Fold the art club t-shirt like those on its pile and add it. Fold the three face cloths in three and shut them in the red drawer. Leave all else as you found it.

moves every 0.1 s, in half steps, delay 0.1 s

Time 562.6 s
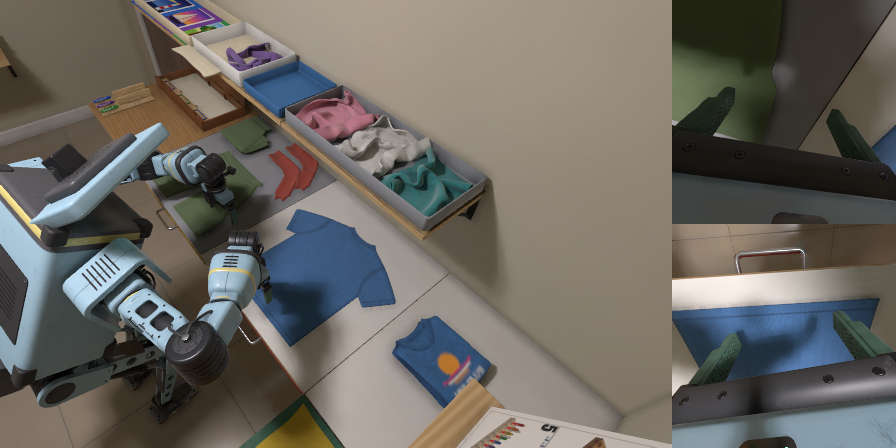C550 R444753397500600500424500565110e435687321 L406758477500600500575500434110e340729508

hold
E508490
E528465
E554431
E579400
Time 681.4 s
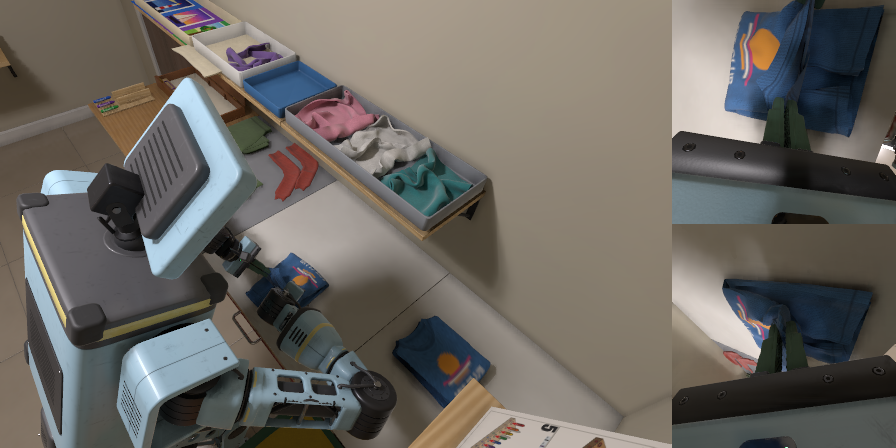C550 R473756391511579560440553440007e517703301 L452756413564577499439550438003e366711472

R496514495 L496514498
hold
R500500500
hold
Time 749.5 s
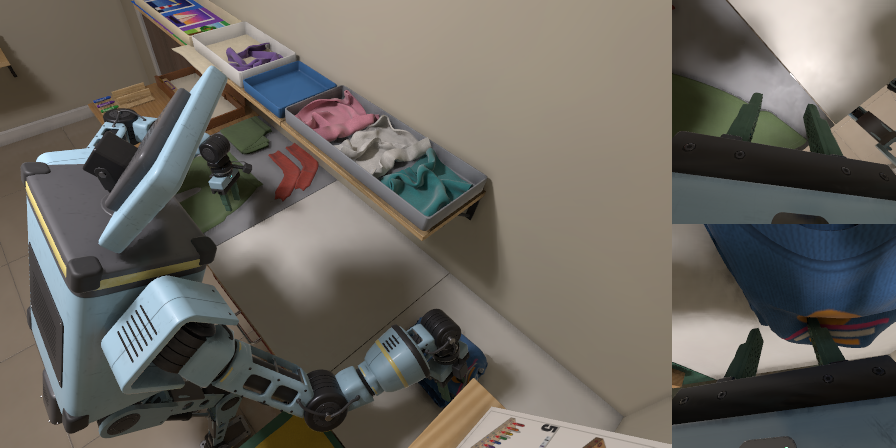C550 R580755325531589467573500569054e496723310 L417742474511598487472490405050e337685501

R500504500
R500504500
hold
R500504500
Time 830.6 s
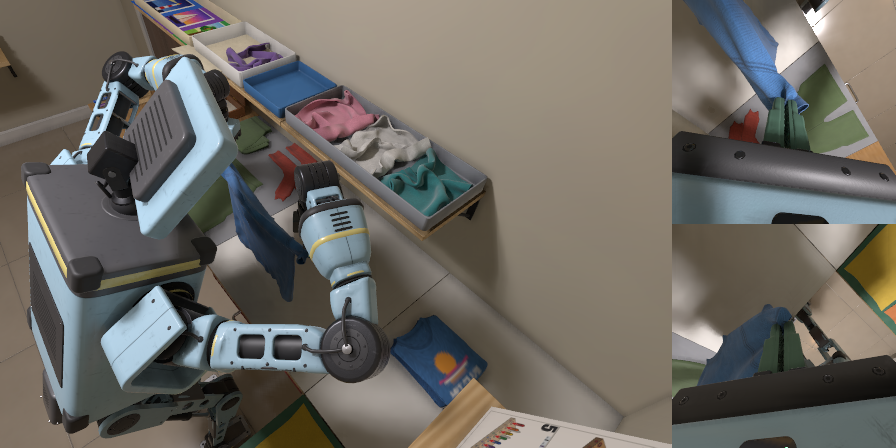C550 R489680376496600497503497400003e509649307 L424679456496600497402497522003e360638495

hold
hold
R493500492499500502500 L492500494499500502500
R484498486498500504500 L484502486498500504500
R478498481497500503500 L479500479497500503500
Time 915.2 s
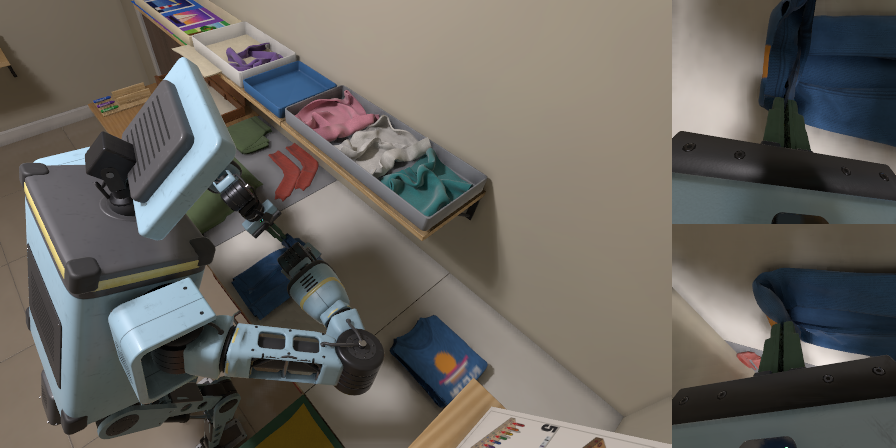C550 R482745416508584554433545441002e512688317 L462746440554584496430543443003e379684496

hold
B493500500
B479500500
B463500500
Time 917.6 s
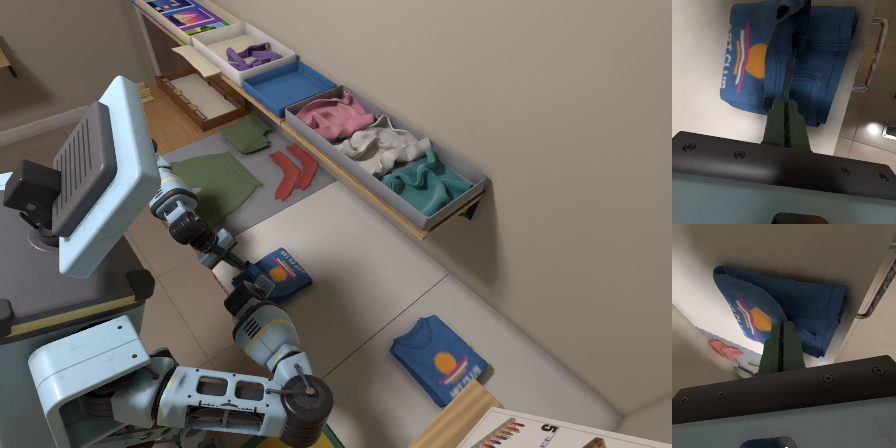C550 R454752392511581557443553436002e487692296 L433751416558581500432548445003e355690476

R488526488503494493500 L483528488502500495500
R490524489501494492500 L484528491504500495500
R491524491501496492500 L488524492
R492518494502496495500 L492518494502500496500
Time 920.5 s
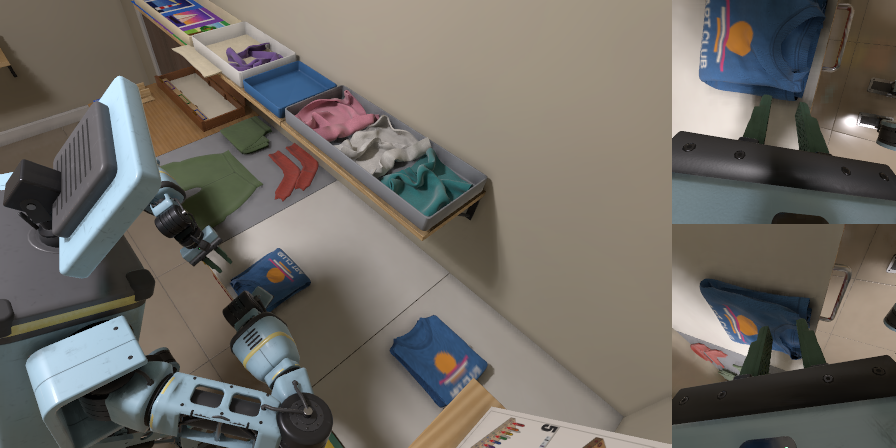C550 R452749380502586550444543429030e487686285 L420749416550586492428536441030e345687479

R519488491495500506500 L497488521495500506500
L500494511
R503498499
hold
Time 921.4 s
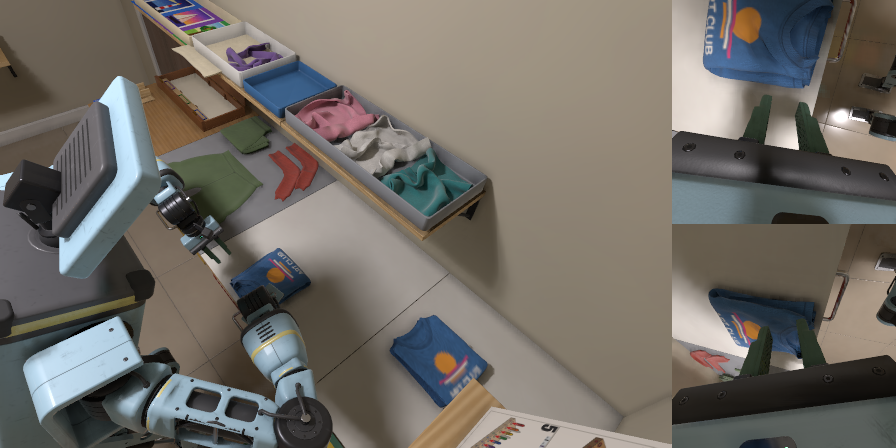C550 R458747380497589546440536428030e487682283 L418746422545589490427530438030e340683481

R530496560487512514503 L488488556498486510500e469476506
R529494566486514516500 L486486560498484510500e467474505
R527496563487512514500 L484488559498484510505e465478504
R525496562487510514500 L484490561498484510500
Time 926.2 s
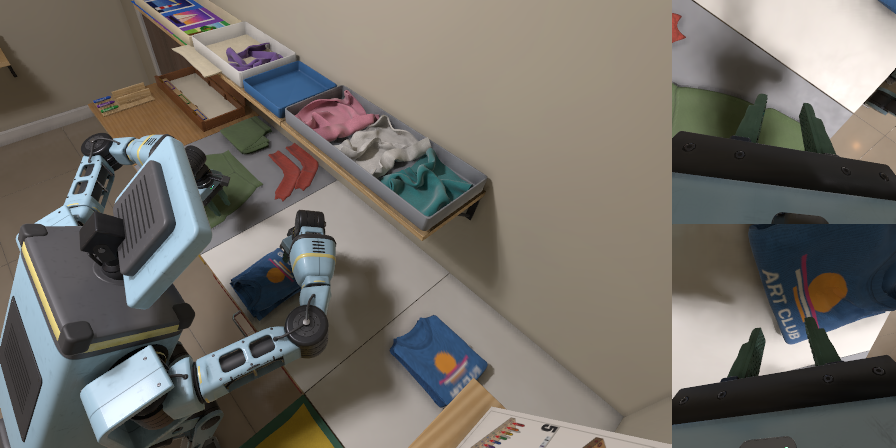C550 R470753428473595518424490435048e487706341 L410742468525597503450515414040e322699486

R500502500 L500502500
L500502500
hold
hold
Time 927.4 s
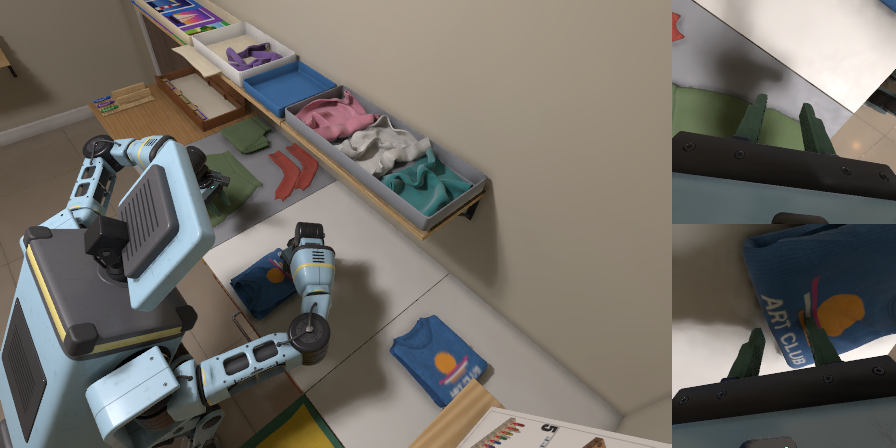C550 R470765427473595517424490435048e488714341 L410742468525597503450515414040e322700486

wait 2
R500502500
R500504500
R500508500
R500508500
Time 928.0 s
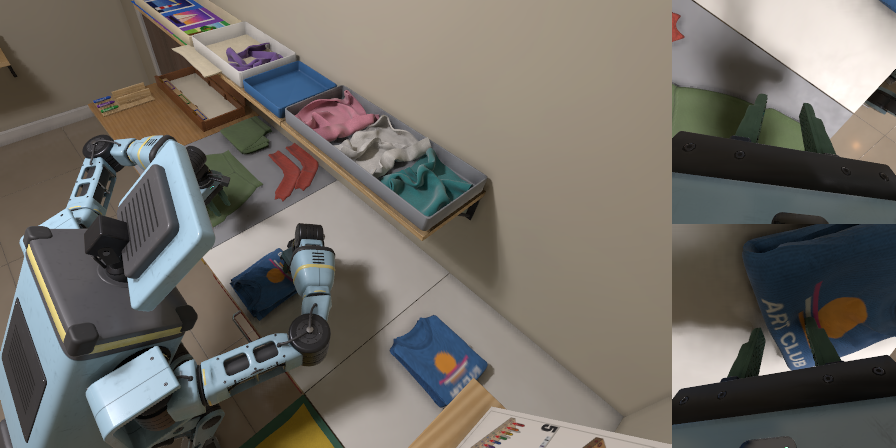C550 R470766427473595518424490435048e488715340 L410742468525597503450515414040e322700486

R500508500
R500506500
R500506500
R500508500
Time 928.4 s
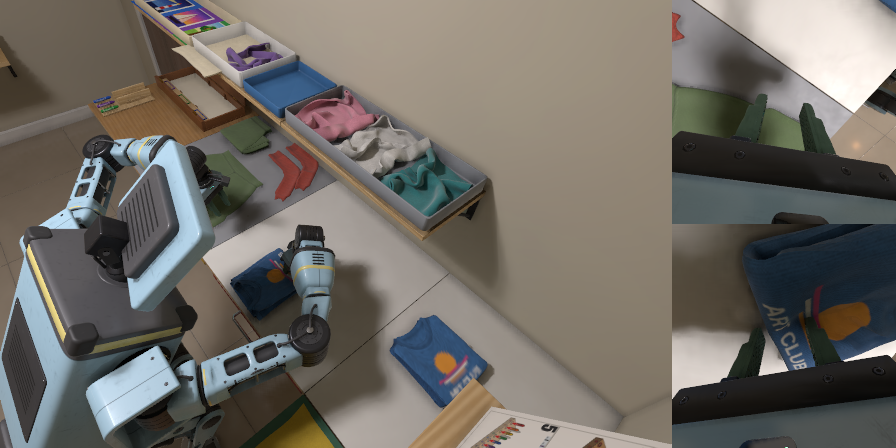C550 R470767427473595518424490435048e488716340 L410742468525597503450515414040e322700486

R500508500
R500508500
hold
hold
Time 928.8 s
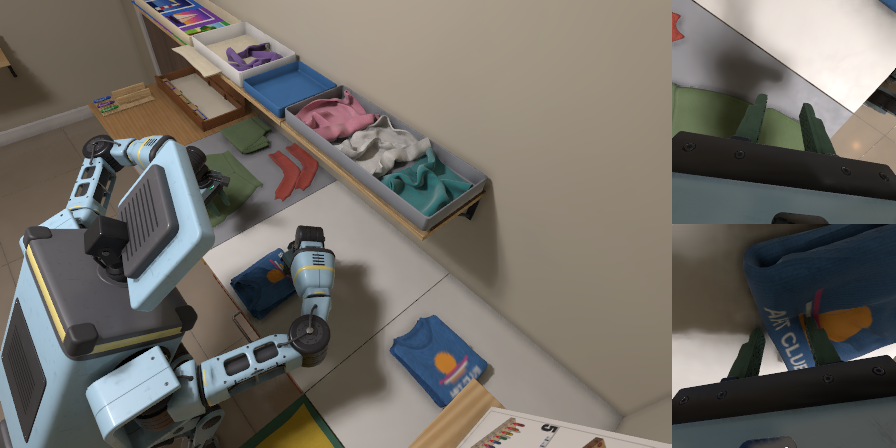C550 R470768427473595518424490435048e488716340 L410742468525597503450515414040e322700486

R498506499500500500494
hold
R499506497500500500494
R497506497
R497506497500500500494
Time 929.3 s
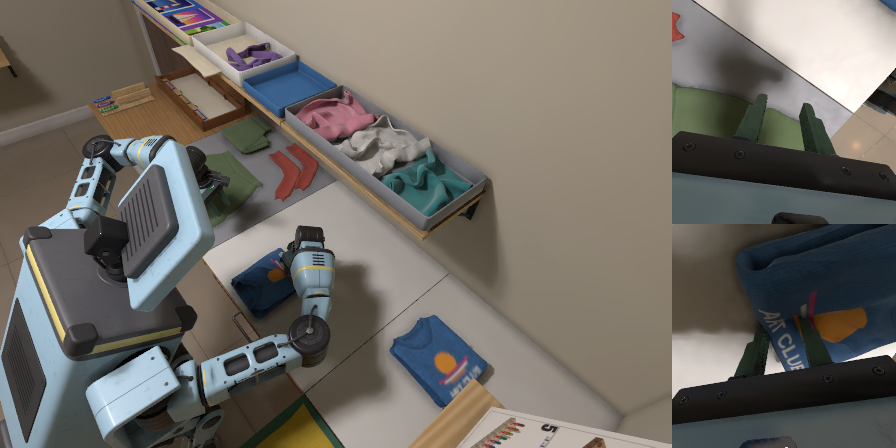C550 R469768427472594517424490435038e488716340 L410742468525597503450515414040e322700486

R497506497
R497506497499500497494
hold
R497506497500500500495
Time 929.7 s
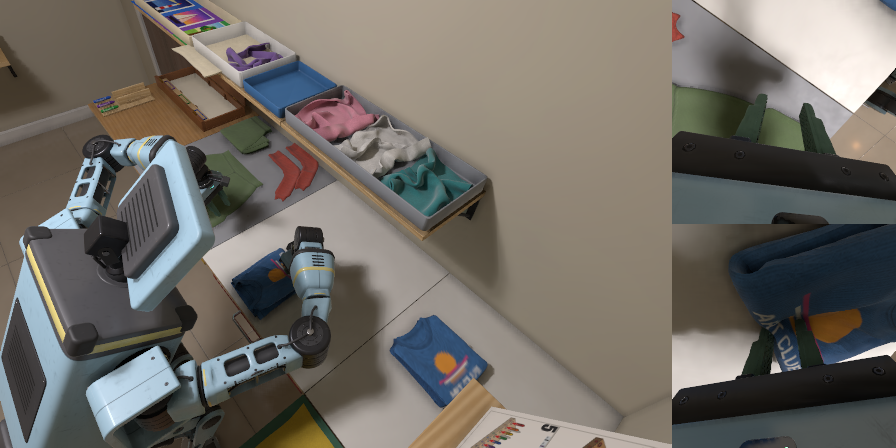C550 R469768426472594517424489435026e488716340 L410742468525597503450515414040e322700486

hold
R497506497500500500494
R495506496
R497506497501500498494
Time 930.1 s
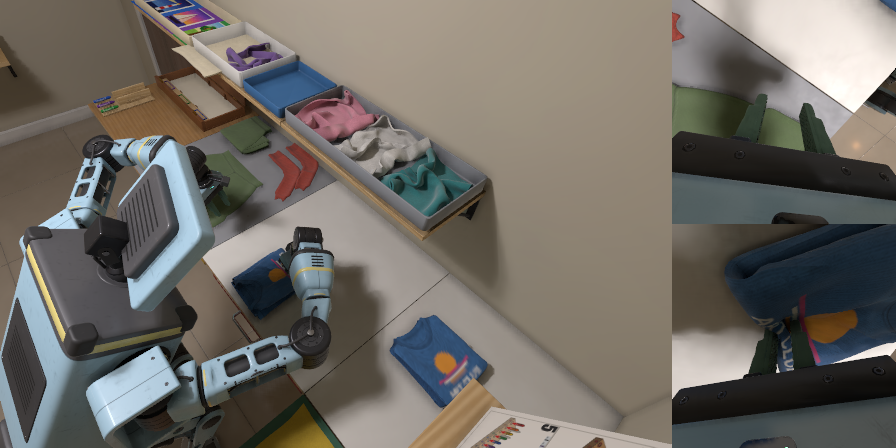C550 R468768426472594517424489435016e488716339 L410742468525597503450515414040e322700486

R497506497
R497506497500500500497
R495506496
R495506496
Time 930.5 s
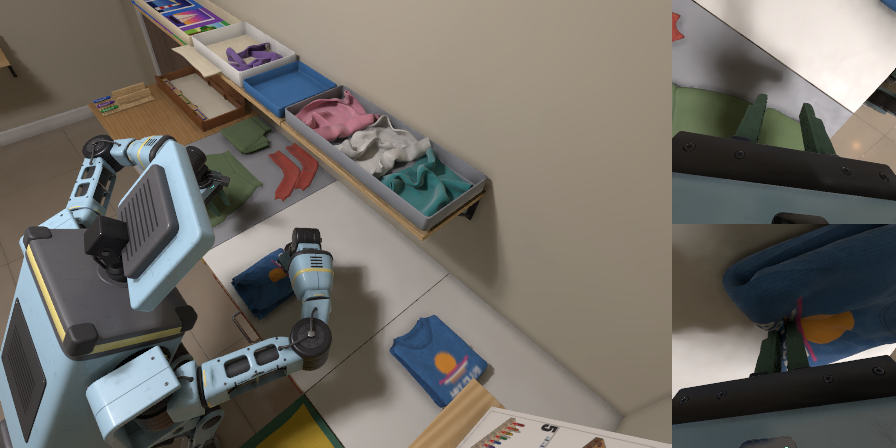C550 R467768425472594518424490435008e489716338 L410742468525597503450515414040e322700486

hold
R495506496
hold
hold
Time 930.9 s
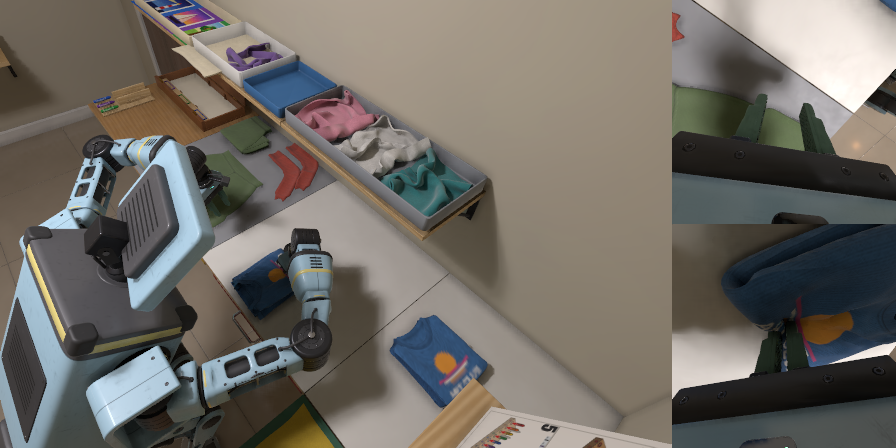C550 R467768425472594518424490435008e489716338 L410742468525597503450515414040e322700486

hold
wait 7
R501494503
R505490504498500499500
R506490505
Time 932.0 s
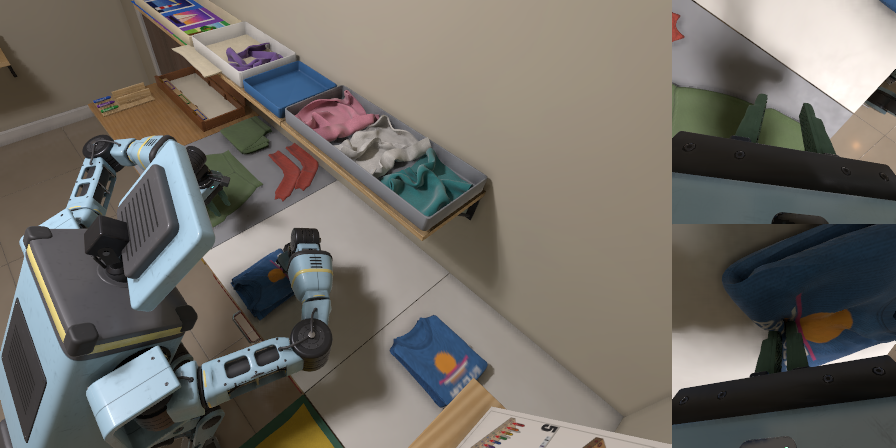C550 R467767425472594518424490435007e489716338 L410742468525597503450515414040e322700486

R508490506
R511490509
R512494512
R509498509
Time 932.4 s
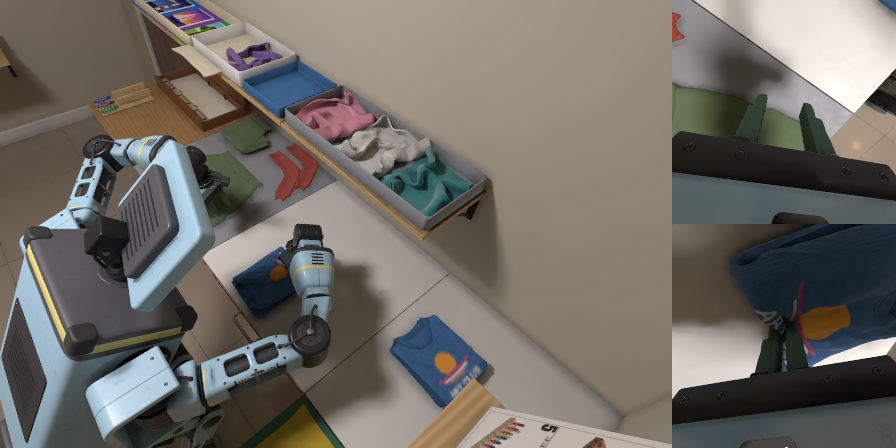C550 R469765426473595517424490435007e488715340 L410742468525597503450515414040e322700486

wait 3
R500500500
hold
R498500499
hold
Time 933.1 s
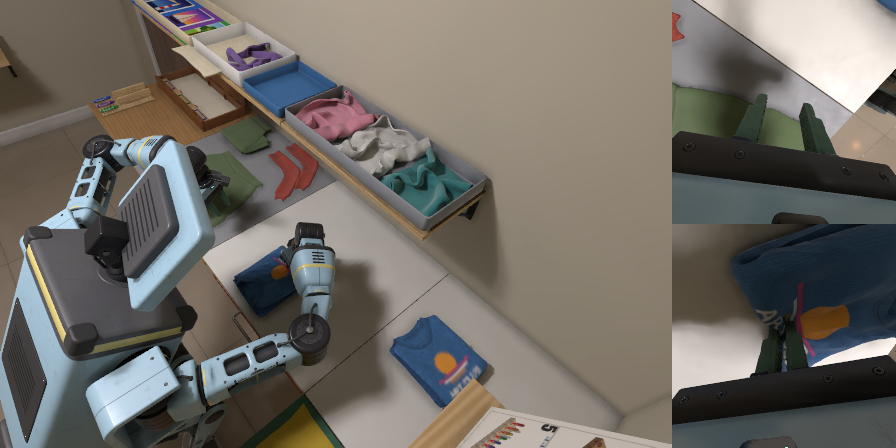C550 R470765427473595517424490435007e488715341 L410742468525597503450515414040e322700486

hold
hold
B504500500
B516500500
B532500500
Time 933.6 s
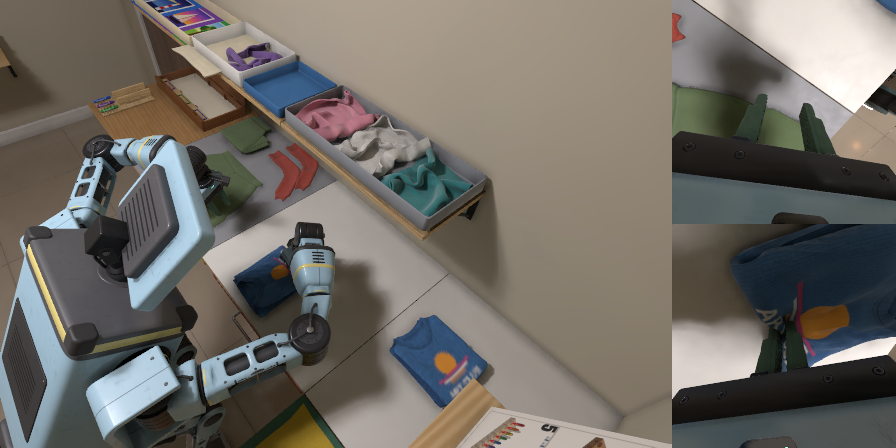C550 R470764427473595517424490435007e488715341 L410742469525597503450515415040e323700487

B545500499
B551500499
B548500499
B538500500
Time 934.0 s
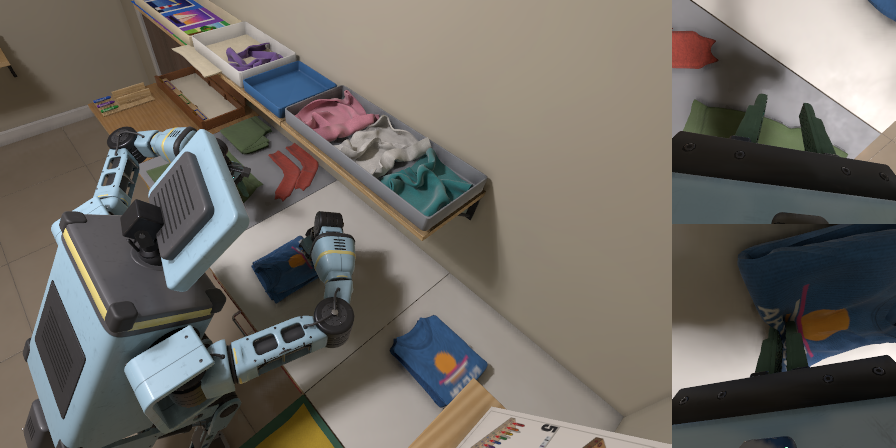C550 R486765440473595517424490436007e501715351 L426743481525597503450515415040e336700498

B522500500
hold
hold
hold
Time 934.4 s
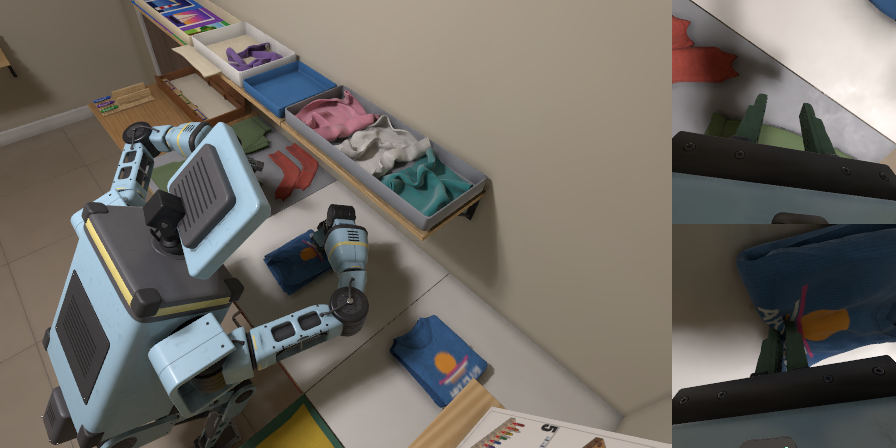C550 R492765445472595517424490436007e510715359 L433743487525597502450515415040e345700505

R502500501500500500495
hold
R500500500
hold
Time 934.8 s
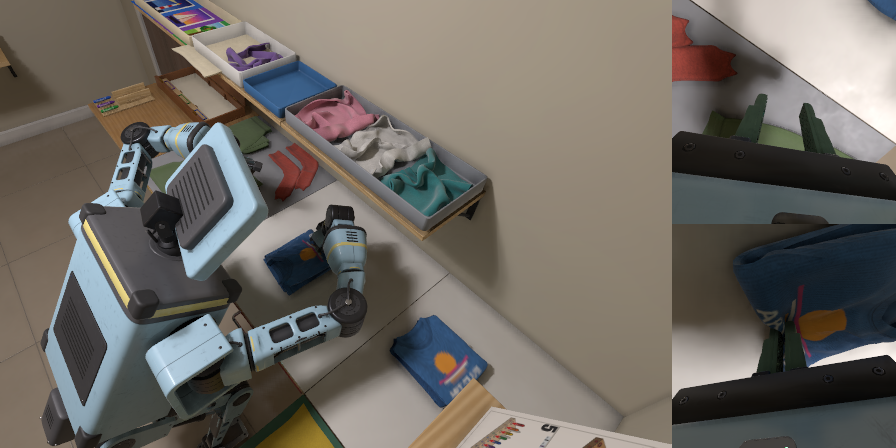C550 R492765445473595517424490436005e509715358 L432742486525597503450515415040e345700504

hold
hold
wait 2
R504500500500504500500
R511498500500508500500
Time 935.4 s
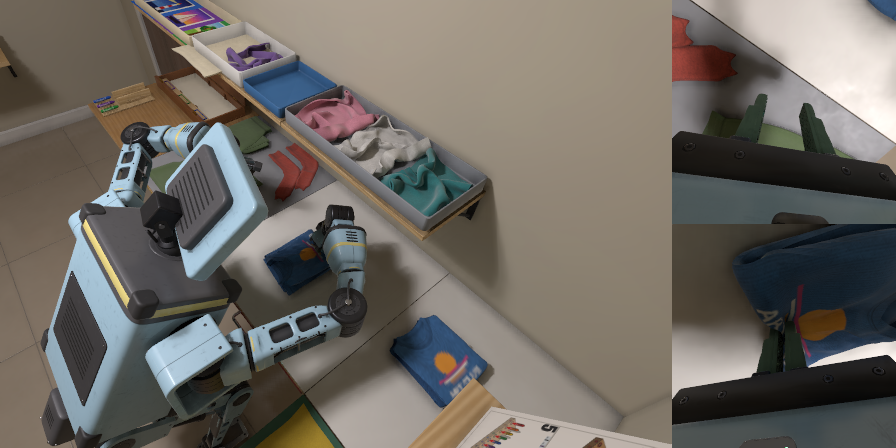C550 R492765445473595517424490436005e510715358 L432742486525597503450515415040e345700504

R516498498500510500500
R519498497500512500500
R523498497500514500500
R528498497500516500500
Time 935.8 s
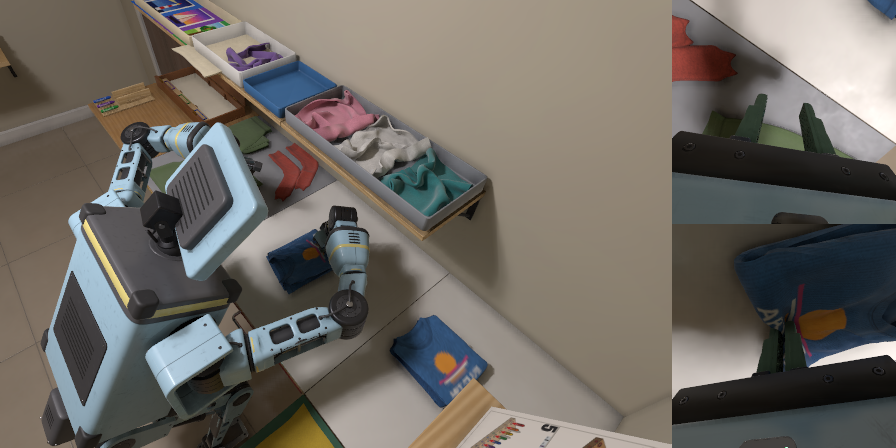C550 R495764444474595519419490442005e510715357 L432742486525597503450515415040e345700504

R531498494500518500500
R533498491500522500500
R534498489500522500500
R534498487500522500500
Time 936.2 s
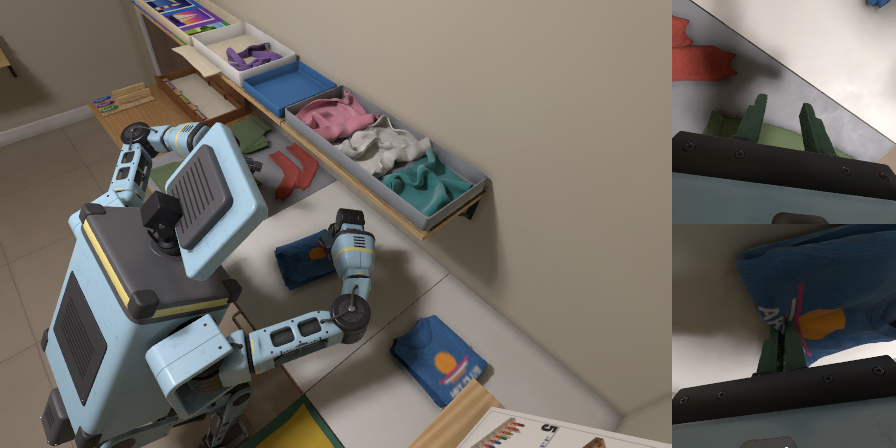C550 R502764443477595523412490455005e511715354 L432742486525597503450515415040e345700504

R534500487500524500500
R533502486500524500500
R533502484500524500500e507492475
R533500484500522500500
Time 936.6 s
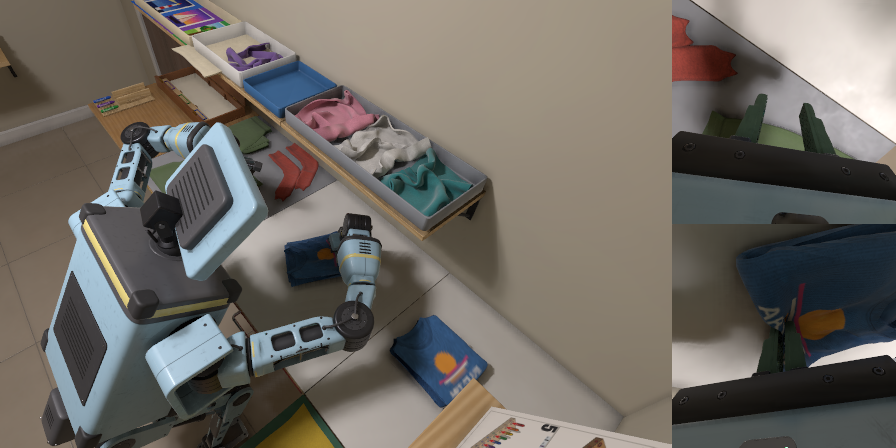C550 R509764440481595527405490470005e513715349 L432742486525597503450515415040e345700504

R534498483500522500500
R533500480500522500500
R534500478500524500500
R534500478500524500500
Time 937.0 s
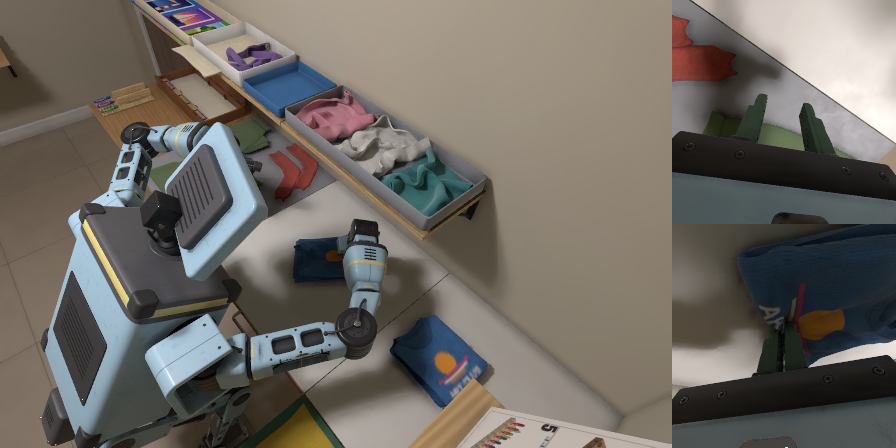C550 R517764436486595529401490487005e514714344 L432742486525597503450515415040e345700504

R532500477500522500500
R529500476500522500500
R525500474500524500500
R526500472500524500500
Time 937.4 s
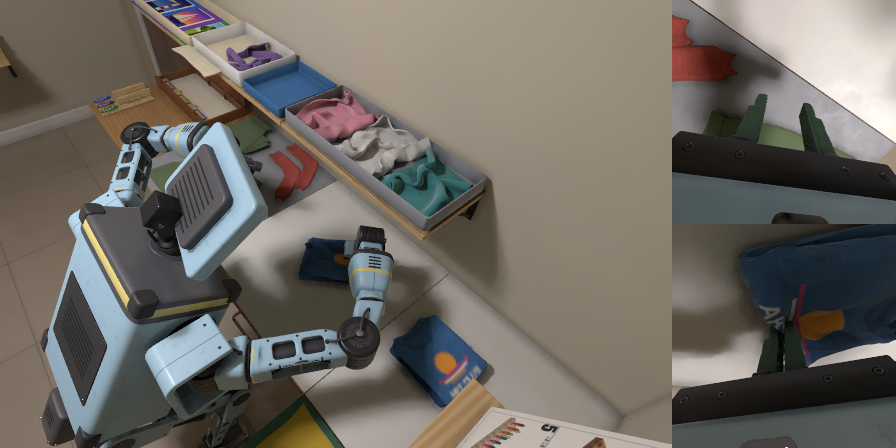C550 R523764431491594532401489504004e516714338 L432742486525597503450515415040e345700504

R525500469500522500500
R525502469500522500500e504490471
R523502469498524499500
R524500467500524500500
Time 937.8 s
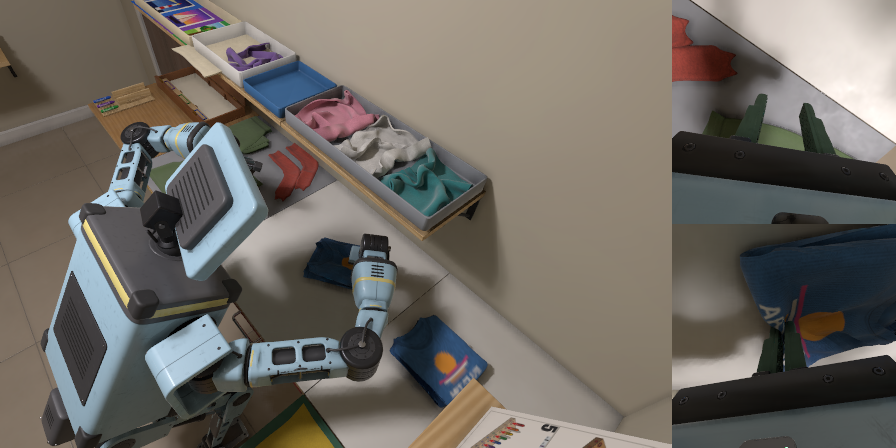C550 R529764424497594533403490521004e516713331 L432742486525597503450515415040e345700504

R523498464500522500500
R522498466500522500500
R519498467500524500500
R519498467500524500500
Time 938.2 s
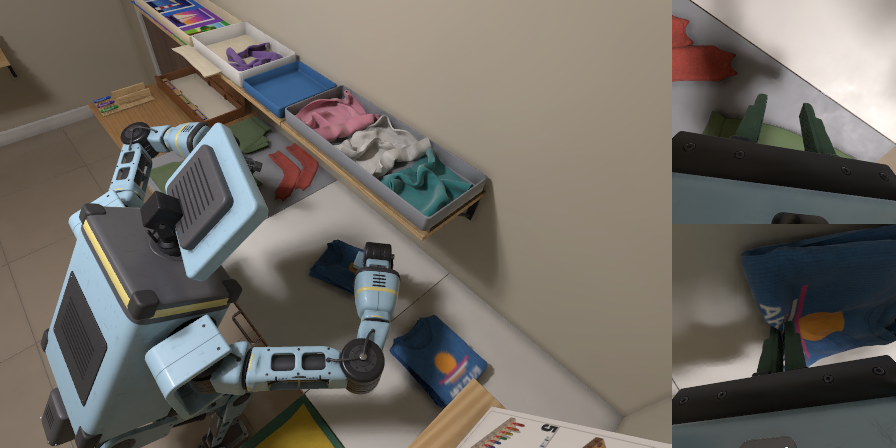C550 R534764417503595533408490538004e517712324 L432742486525597503450515415040e345700504

R515500467500522500500
R515500467498522499500
R512502464498524499500
R512500464500524500500
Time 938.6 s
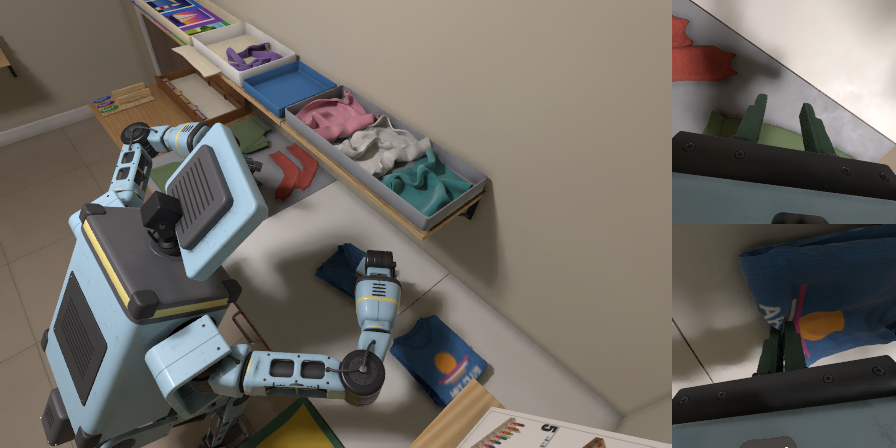C550 R537764410508595531416490553004e516712318 L432742486525597503450515415040e345700504

R507500464500522500500
R506498463500522500500
R504498467500520500500e495490472
R504498471500518500500
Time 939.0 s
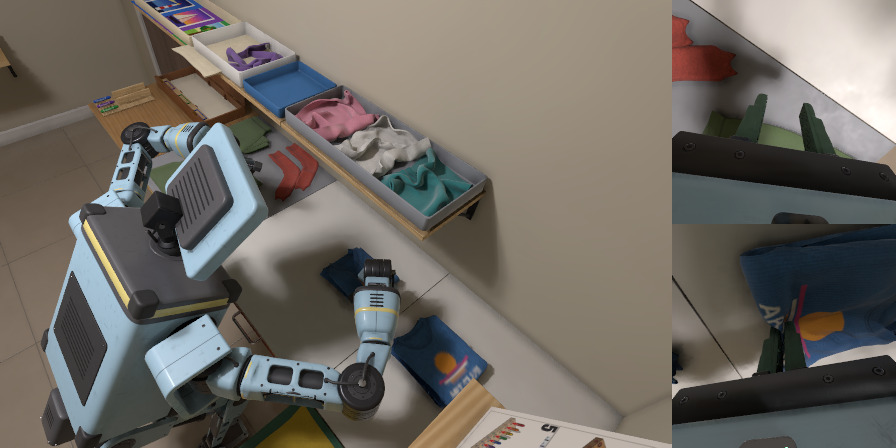C550 R538764401514595530426490566004e516712310 L432742486525597503450515415040e345700504

R503500475499516502500
R502500477499512502500
R500500480500510500500
R500500485500508500500
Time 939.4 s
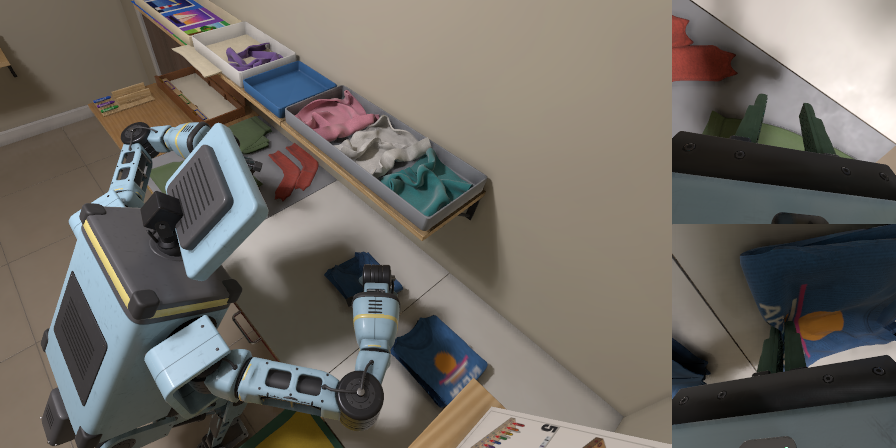C550 R539764396516595528433490574004e515711306 L432742486525597503450515415040e345701504

R501500492500506500500
hold
R500500500
hold
E498499
E482493
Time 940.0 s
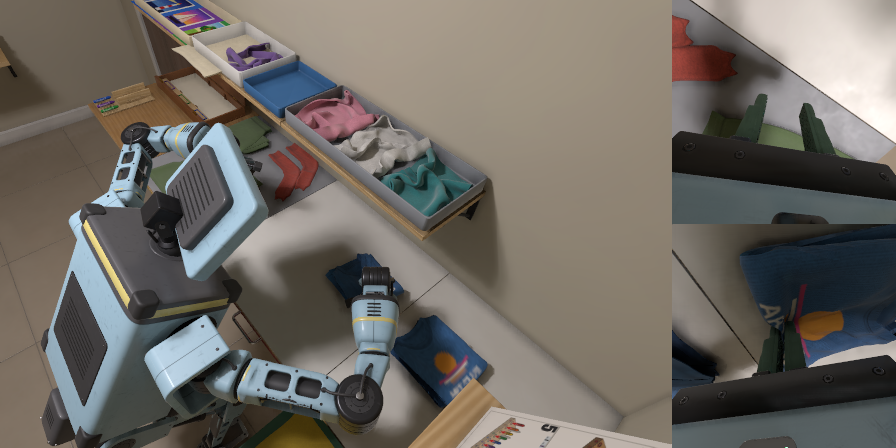C550 R539764395517595527436490576004e514711304 L432742486525597503450515415040e345701504

E454484
E427475
E416471
E429475
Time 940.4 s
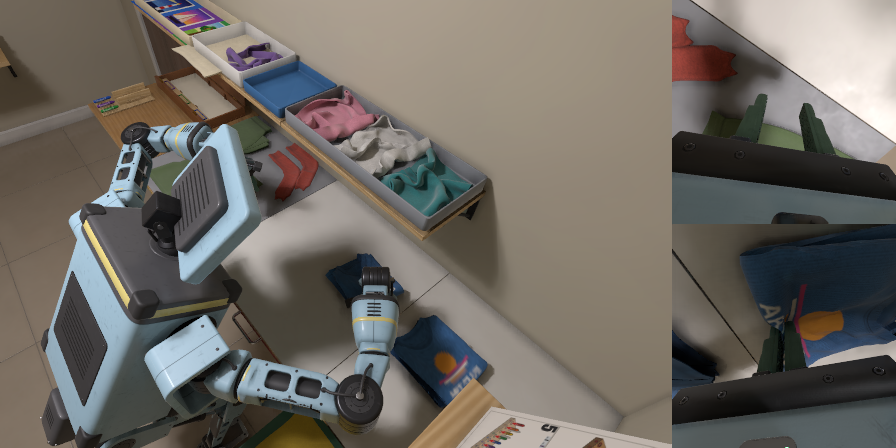C550 R539764395517595527436490576004e514711304 L432742486525597503450515415040e345701504

hold
hold
hold
hold
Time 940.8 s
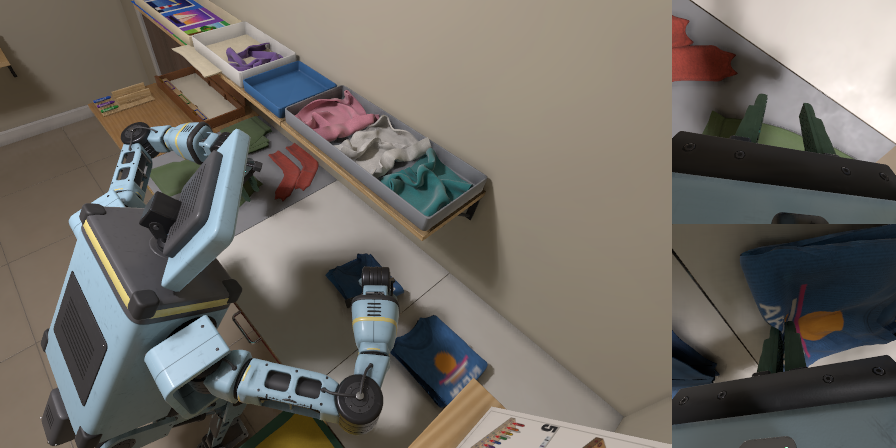C550 R539764395517595527436490576004e514711304 L432742486525597503450515415040e345701504

hold
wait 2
R504494494
R510486488
R514482482
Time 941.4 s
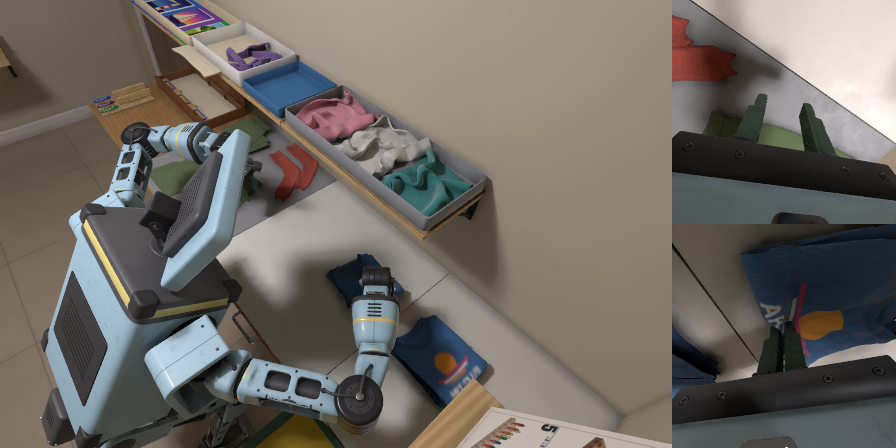C550 R540763394517595528436490576004e514711304 L432742486525597503450515415040e345701504

R515482478
R517480476
R517480478
R517480478
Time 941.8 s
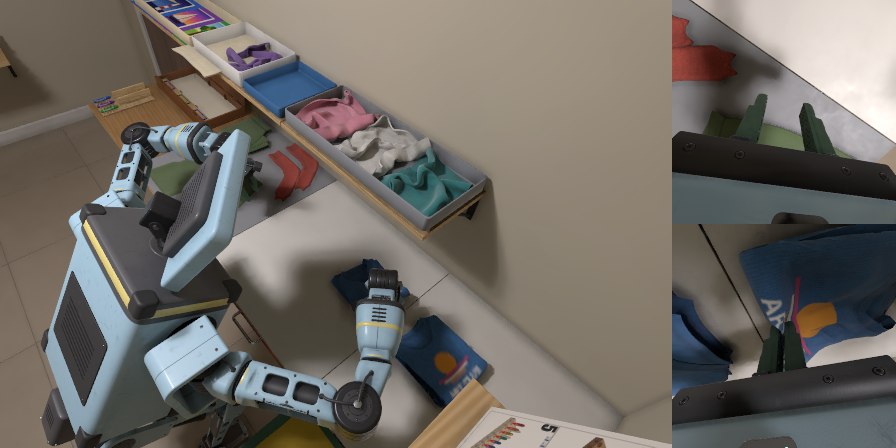C550 R543758389517595528436490576004e513710300 L432742486525597503450515415040e345701504

R517480478
R514484482
R512488486
R508492490
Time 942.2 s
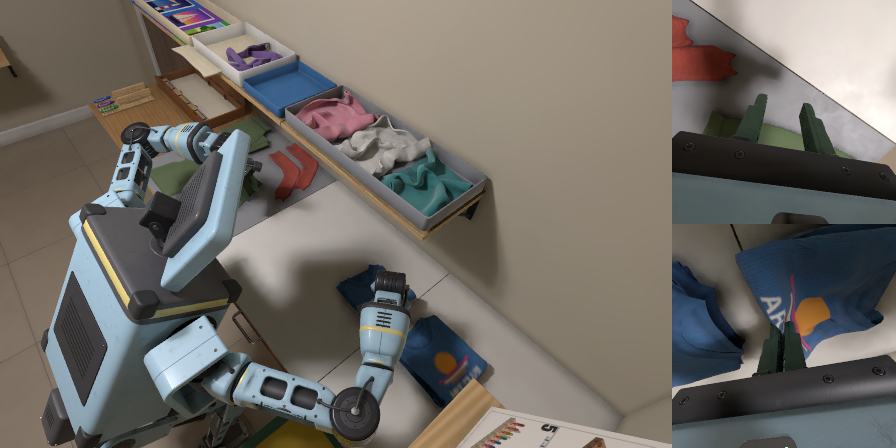C550 R546755385517595528436490576004e512709297 L432742486525597503450515415040e345701504

hold
R500500500
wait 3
R502498496
R506494490
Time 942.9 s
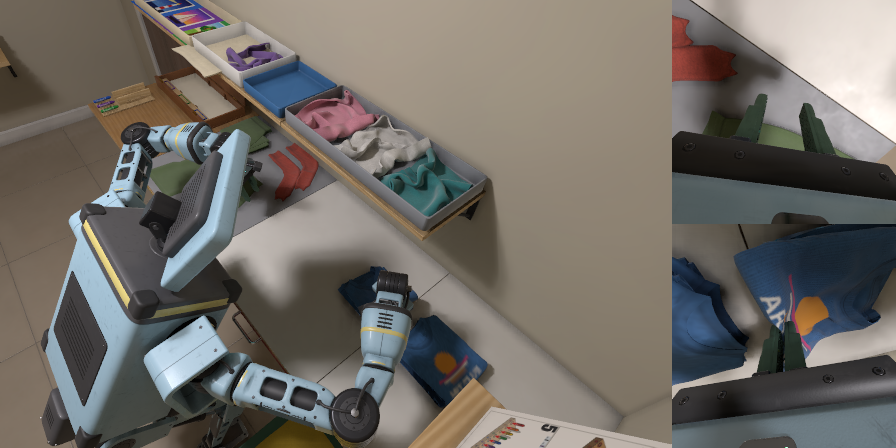C550 R547754384517595527436490576004e512709297 L432742486525597503450515415040e345701504

R512490484
R516490480
R519490478
R519490476e494494486
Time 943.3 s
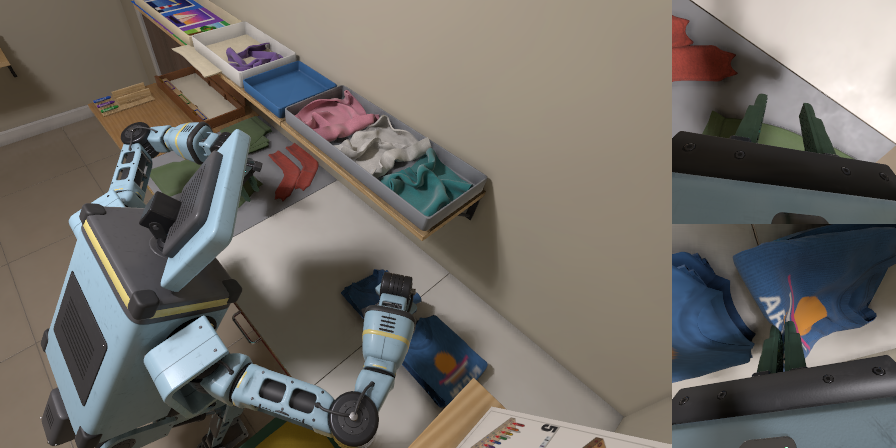C550 R549752381517595527436490576004e511708295 L432742486525597503450515415040e345701504

R521494475498500500500e494490488
R523496473
R521500473
R521500473
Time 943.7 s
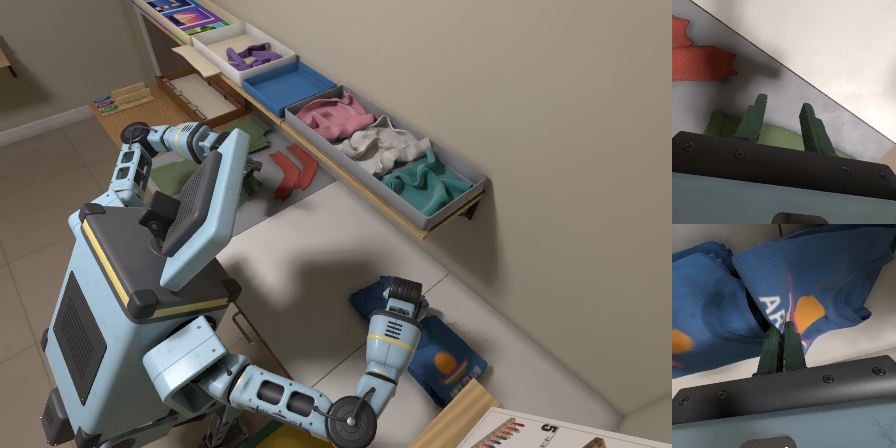C550 R554751376517595527435490576004e510707292 L432742486525597503450515415040e345700504

R523496475
R523496475
R523498475
R521500475
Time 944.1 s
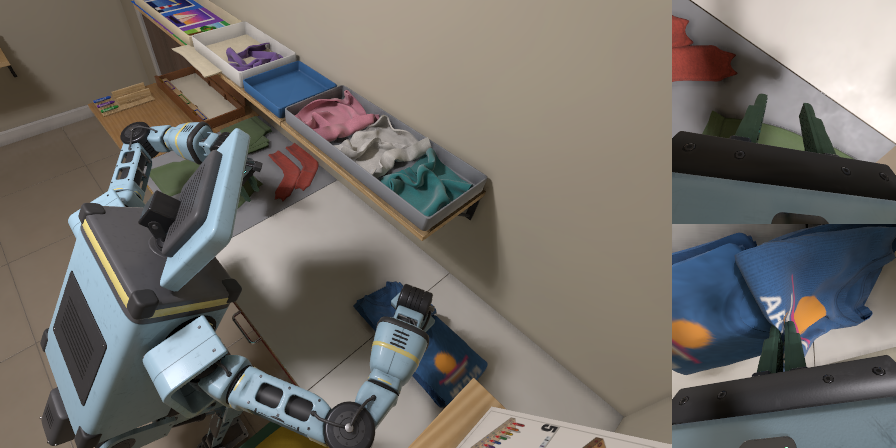C550 R558751370517595527435490576004e509708290 L432742486525597503450515415040e345700504

R521500473
R521500473498500500500
R523500473
R523502475496502500500
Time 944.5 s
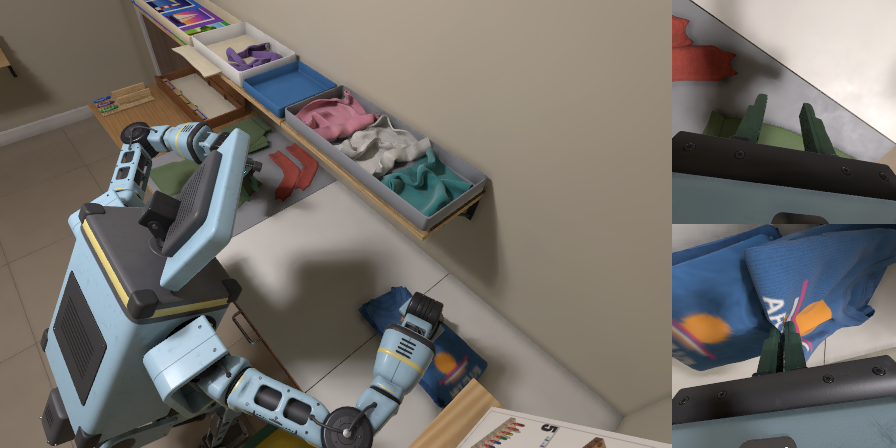C550 R563750364517595527435490576004e508708288 L432742486525597503450515415040e345700504

R525504473496502500500
R525504473496500500500
R521504475496500500500
R517504478
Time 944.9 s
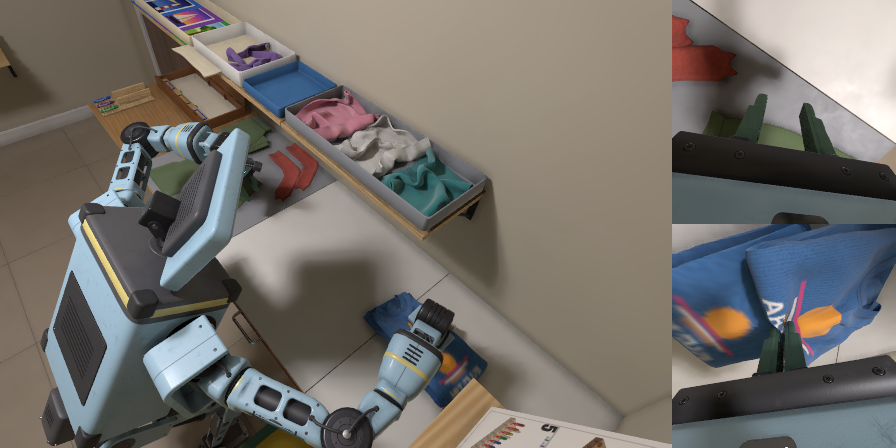C550 R568751359517596524436492576004e508708288 L432742486525597503450515415040e345700504

R512502482
R510500486498500498500
hold
R502500498
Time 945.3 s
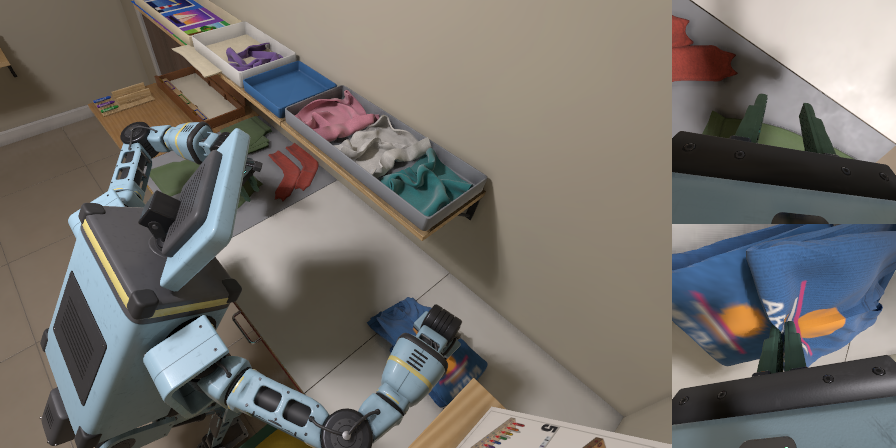C550 R571752355517596523435494576004e508709288 L432742486525597503450515415040e345700504

hold
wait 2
R504500494
R508502486498502502500
R514504480
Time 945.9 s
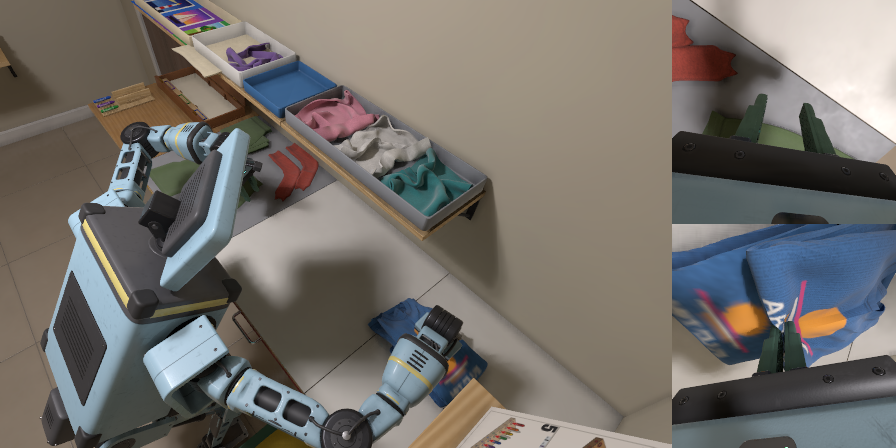C550 R572752354517596522435494576004e508709287 L432742486525597503450515415040e345700504

R519504476496500500500
R523504475496500500500
R523504475496502500500e502494504
R523504473496502500500e502494504
